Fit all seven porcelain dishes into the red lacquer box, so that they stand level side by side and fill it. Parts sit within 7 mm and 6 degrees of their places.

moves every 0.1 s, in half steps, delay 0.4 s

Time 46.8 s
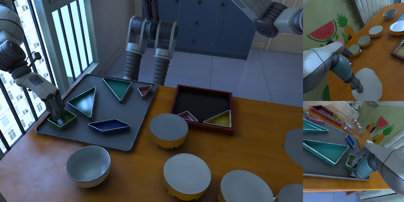C539 R412646408513599492582485445007t521545653i530573654m506572654e334561520 L630595375500600500553500585119t521513652i530370654m506370654e632583497

Rt500504499i499499500m500498499
Rt501511496i499496498m500496498
Rt502518494i499492496m500494498
Rt502520493i500489495m500493497
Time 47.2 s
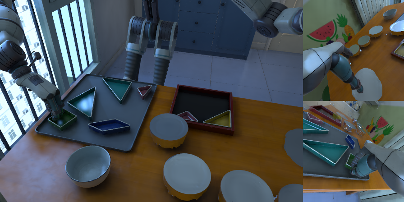C539 R412645408513599492582485445000t521548654i530569655m506568655e334561520 L630595375500600500553500585119t521513652i530370654m506370654e632583497

hold
R500498500
R500492500
R500482500
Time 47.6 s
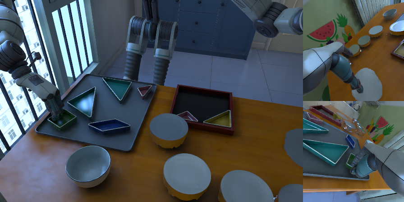C539 R412646408513599492582485445000t521549653i530568654m506568655e334561520 L630595375500600500553500585119t521513652i530370654m506370654e632583497

R500472503
R502466504
R507462504
R513458503
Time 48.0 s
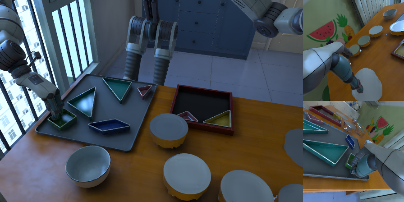C539 R412645408513599492582485445000t521550653i530568654m505568655e334561520 L630595375500600500553500585119t521513652i530370654m506370654e632583497

R525458505500502500500
R536458507
R550464509500504500500e498484487
R557468510500506500500
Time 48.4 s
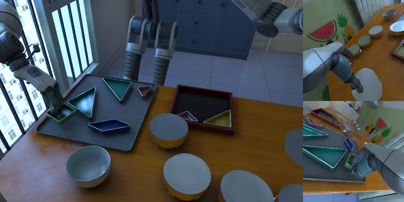C539 R412637409513599492582485445000t521550653i530568654m505568655e332558521 L630595375500600500553500585119t521513652i530370654m506370654e632583497

R565474511500506500500
R568482516500506500500
R575486520500506500500
R578488520498508499500
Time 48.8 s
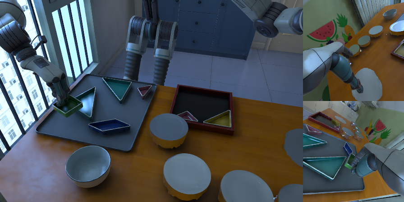C539 R421629411512599492581485443000t521550653i530568654m505568655e331555520 L630595375500600500553500585119t521513652i530370654m506370654e632583497

R582490515498508499500
R583492511498508499500
R586492511500508500500e532536466
R589494513500508500500
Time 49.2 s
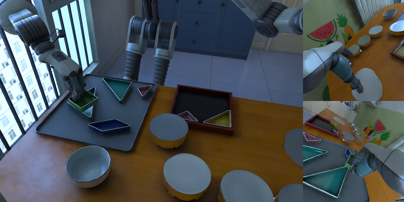C539 R436625414511599491578486439000t521550653i530568654m505568655e333556516 L630595375500600500553500585119t521513652i530370654m506370654e632583497

R592492513500508500500
R595492516498508499500
R595490513498508499500
R593494514500508500500
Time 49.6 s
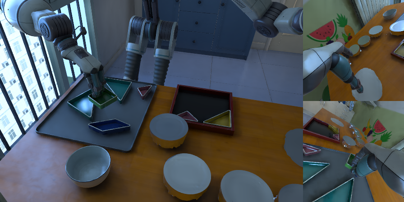C539 R453624416511599490574486435000t521550653i530568654m505568655e338563511 L630595375500600500553500585119t521513652i530370654m506370654e632583497

R593498511499508502500e565552455
R594500510499508502500
R594504507498508499500
R590504503498508499500
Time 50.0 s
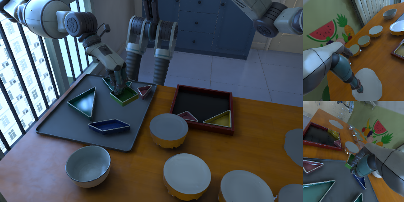C539 R473622419511599490570485430000t521550653i530568654m505568655e349574503 L630595375500600500553500585119t521513652i530370654m506370654e632583497

R588506505499508502500t501518494m501493497e579544463
R588502508499508502500
R588502508498508499500
R584506506498508499500
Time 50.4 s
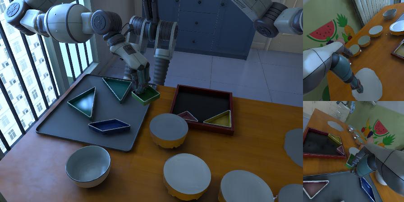C539 R493623421510599489566485426000t521550653i530568654m505568655e363585494 L630595375500600500553500585119t521513652i530370654m506370654e632583497

R580506505499508502500e579528476
R575508501499506502500
R572508496498506499500
R568514498500506500500
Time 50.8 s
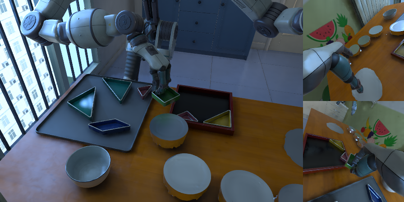C539 R511624422509599489561485422000t521550653i530568654m506568655e381595487 L630595375500600500553500585119t521513652i530370654m506370654e632583497

R565514498500506500500e566516485
R561514497497506500500
R556518496
R549522498
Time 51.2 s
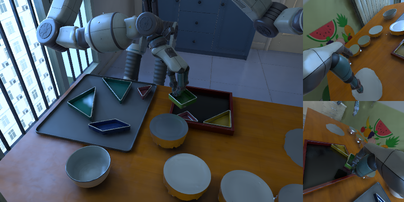C539 R527626422509599488557486419000t521550653i530568654m506568655e397600483 L630595375500600500553500585119t521513652i530370654m506370654e632583497

R538524496
R530524496
R520524499
R510524501e506504502
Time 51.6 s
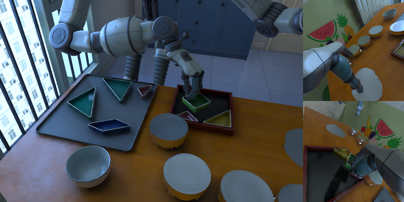C539 R539629421507599488555486418000t521550653i530568654m506568655e410604480 L630595375500600500553500585119t521513652i530370654m506370654e632583497

R504516501
R500508500
hold
hold
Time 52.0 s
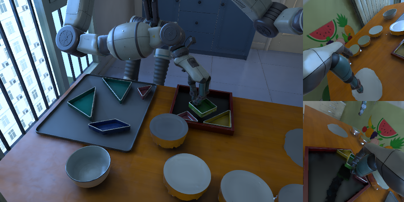C539 R545635420508599487555485418000t521550653i530568654m506568655e417606481 L630595375500600500553500585119t521513652i530370654m506370654e632583497

hold
R500500500
R500504500497502500500
R500506500496502502500
R500506500496502502500
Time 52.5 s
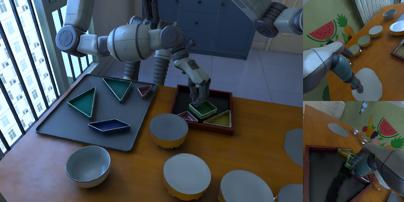C539 R545636421508599487555485418000t521550653i530568654m506568655e417606481 L630595375500600500553500585119t521513652i530370654m506370654e632583497

R500506500
R500508500497500500500
R500508500
R499508502
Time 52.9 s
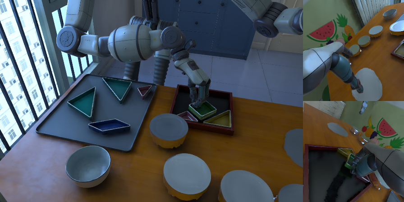C539 R545637420507599485554484417000t521550653i530568654m506568655e417607482 L630595375500600500553500585119t521513652i530370654m506370654e632583497

R499510502
R500510503
R502508501
R500508500
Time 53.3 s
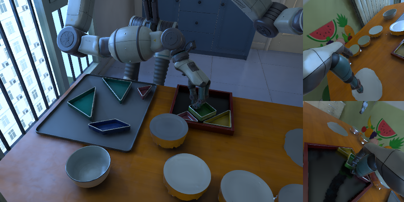C539 R545639420507598484554483418000t521550653i530568654m506568655e417607482 L630595375500600500553500585119t521513652i530370654m506370654e632583497

R500510497
R500510497
R498506499t500517494m501492496
R498504499
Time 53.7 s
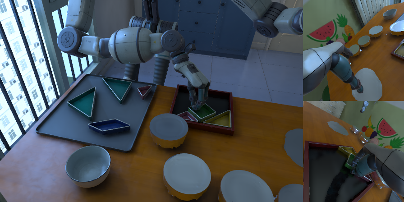C539 R545641421507598484554483418000t521550653i530568654m506568655e417608483 L630595375500600500553500585119t521513652i530370654m506370654e632583497

R498504499
R500504500
R500504500
R498504499
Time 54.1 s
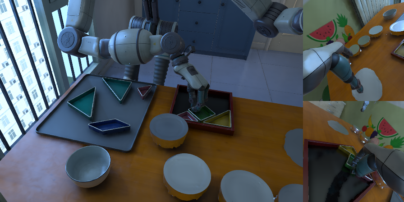C539 R545643420507598484554483418000t521550653i530568654m506568655e417608484 L630595375500600500553500585119t521513652i530370654m506370654e632583497

R498504499
hold
R500502500
hold
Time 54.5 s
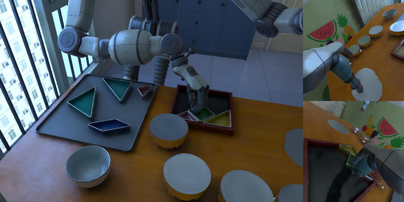C539 R545644420507598484554483418000t521550653i530568654m506568655e417609484 L630595375500600500553500585119t521513652i530370654m506370654e632583497

R500500500
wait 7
R501500498
R501500498500502500500
R503500500
R503502500
hold
hold
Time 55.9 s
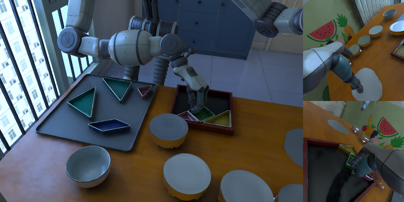C539 R545644420507598484554483418000t521550653i530568654m506568655e417609485 L630595375500600500553500585119t521513652i530370654m506370654e632583497

Rt500512496i499492497m500494497
Rt500503499i500498499m500498499
Rt500499500i500501500m500501500
hold
Rt500499500i500501500m500501500
Rm500501500
Rt500497500i500503500m500503500
Rt500491500i500507500m500506500
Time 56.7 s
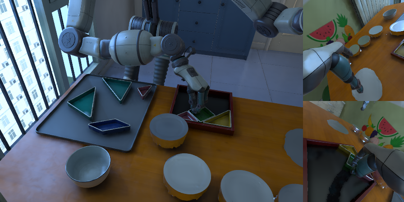C539 R545644420506598484553483417001t521548654i530570654m506569655e418609485 L630595375500600500553500585119t521513652i530370654m506370654e632583497

Rt500489499i500507500m500506499
Rt500489499
Rt501491500i500501500
Ri500499500
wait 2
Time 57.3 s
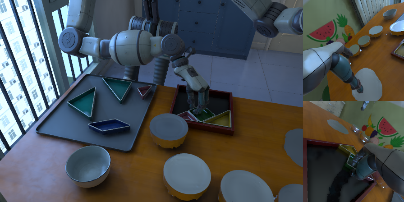C539 R545644420507598484553483417014t521541653i530577654m506576654e418609485 L630595375500600500553500585119t521513652i530370654m506370654e632583497

Rt500497501
Rt500498501
hold
Rt500499501
Rt500499501
Rt500500501
Rt500500501
Rt500500501
hold
R501502498
Rt501500500
hold
